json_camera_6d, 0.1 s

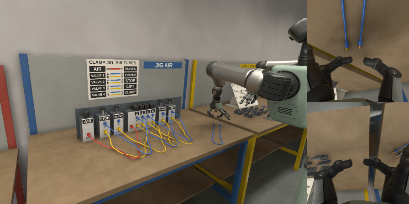R 795 16 1455, -8 94 32, -84 10 -53, 24, tips 0 -22 129, 23 102 129, 0 20 131, -23 102 129. L 506 125 1445, 11 89 45, -93 -8 37, 24, tips 0 22 129, 23 -103 129, 0 -20 131, -23 -102 130. Base. Camera 527, 4 -97 -25
{"right": {"position": [0.795, 0.016, 1.455], "rotation": [0.532, 0.313, -0.787, -0.843, 0.104, -0.528], "gripper": 0.024, "thumb": [0.000, -0.022, 0.129], "index": [0.023, 0.102, 0.129], "middle": [0.000, 0.020, 0.131], "ring": [-0.023, 0.102, 0.129]}, "left": {"position": [0.506, 0.125, 1.445], "rotation": [-0.363, 0.459, -0.811, -0.925, -0.076, 0.372], "gripper": 0.024, "thumb": [0.000, 0.022, 0.129], "index": [0.023, -0.103, 0.129], "middle": [0.000, -0.020, 0.131], "ring": [-0.023, -0.102, 0.130]}, "base": [0.000, 0.000, 0.000]}

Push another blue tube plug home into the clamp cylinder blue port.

{"right": {"position": [0.794, 0.016, 1.455], "rotation": [0.532, 0.312, -0.787, -0.843, 0.105, -0.528], "gripper": 0.024, "thumb": [0.000, -0.022, 0.129], "index": [0.023, 0.102, 0.130], "middle": [0.000, 0.020, 0.131], "ring": [-0.023, 0.102, 0.129]}, "left": {"position": [0.505, 0.128, 1.445], "rotation": [-0.363, 0.459, -0.811, -0.925, -0.076, 0.371], "gripper": 0.024, "thumb": [0.000, 0.022, 0.129], "index": [0.023, -0.103, 0.129], "middle": [0.000, -0.020, 0.131], "ring": [-0.023, -0.102, 0.129]}, "base": [0.000, 0.000, 0.000]}
